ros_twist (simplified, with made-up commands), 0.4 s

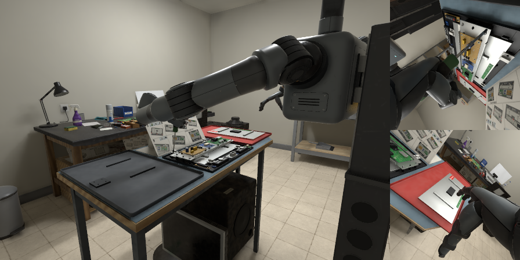R 469 -515 183, 0 0 -100, 98 21 0, 96, tips 17 -26 116, 31 121 114, 6 122 115, -20 122 111. L 620 134 178, 48 -83 -29, 84 34 42, 0, tips 23 -36 93, 25 -45 68, 6 -43 68, -13 -41 61. Base. Camera -163 804 370, 70 -68 -22, -70 -72 -1

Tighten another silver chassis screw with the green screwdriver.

right_twist: {linear: {x: 0.000, y: 0.000, z: 0.000}, angular: {x: 0.00, y: 0.00, z: 0.00}}
right_gripper: {position: 0.096}
right_thumb: {thumb_x: 0.000, thumb_y: 0.000, thumb_z: 0.000}
right_index: {index_x: 0.000, index_y: 0.000, index_z: 0.000}
right_middle: {middle_x: 0.000, middle_y: 0.000, middle_z: 0.000}
right_ring: {ring_x: 0.000, ring_y: 0.000, ring_z: 0.000}
left_twist: {linear: {x: 0.036, y: 0.027, z: 0.001}, angular: {x: -0.01, y: -0.01, z: 0.69}}
left_gripper: {position: 0.000}
left_thumb: {thumb_x: 0.000, thumb_y: 0.000, thumb_z: 0.000}
left_index: {index_x: 0.000, index_y: 0.000, index_z: 0.000}
left_middle: {middle_x: 0.000, middle_y: 0.015, middle_z: -0.008}
left_ring: {ring_x: -0.001, ring_y: 0.020, ring_z: -0.007}
cmd_vel: {linear: {x: 0.000, y: 0.000}, angular: {z: 0.000}}
